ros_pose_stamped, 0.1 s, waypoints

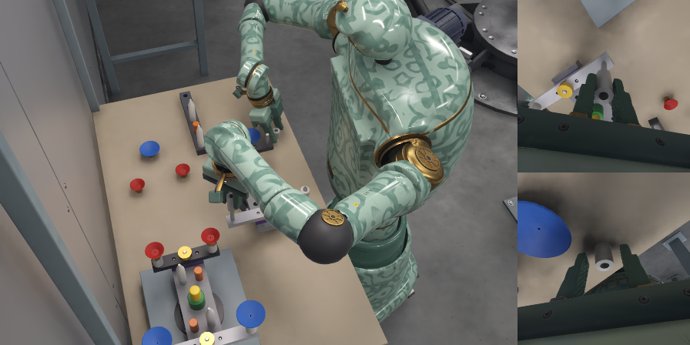R 277 -151 20, -29 17 -94, -52 -86 0, 42. L 443 161 173, 0 0 -100, 77 -63 0, 21. Base. Camera 503 857 1223, -10 -59 -80, -99 16 1
right_pose: {position: {x: 0.2774, y: -0.1505, z: 0.0198}, orientation: {x: -0.949, y: 0.264, z: 0.166, w: 0.044}}
right_gripper: {position: 0.0424}
left_pose: {position: {x: 0.4429, y: 0.1607, z: 0.1727}, orientation: {x: -0.904, y: -0.427, z: 0.001, w: 0.001}}
left_gripper: {position: 0.0210}
base: {forward: 0.0000, left: 0.0000, turn_left: 0.000}

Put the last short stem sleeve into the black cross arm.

right_pose: {position: {x: 0.2769, y: -0.1505, z: 0.0204}, orientation: {x: -0.949, y: 0.264, z: 0.165, w: 0.044}}
right_gripper: {position: 0.0000}
left_pose: {position: {x: 0.4432, y: 0.1608, z: 0.1737}, orientation: {x: -0.902, y: -0.432, z: 0.001, w: 0.003}}
left_gripper: {position: 0.0000}
base: {forward: 0.0003, left: -0.0001, turn_left: 0.000}
